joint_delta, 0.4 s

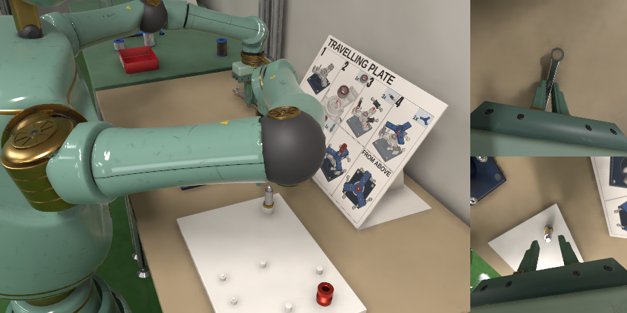R joints 113 36 -106 108 -110 95 -31, 470 -144 89, -1 0 -100, 95 -30 -1, 38. L joints 103 27 -119 44 138 -88 133, 649 323 17, -1 0 -100, -100 -7 1, 12. Torso joints 278. Base. Camera 107 -796 640, 33 76 -56, 92 -40 0

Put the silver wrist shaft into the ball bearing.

R497497499502494497507500 L490497502495492511494488 B500500500
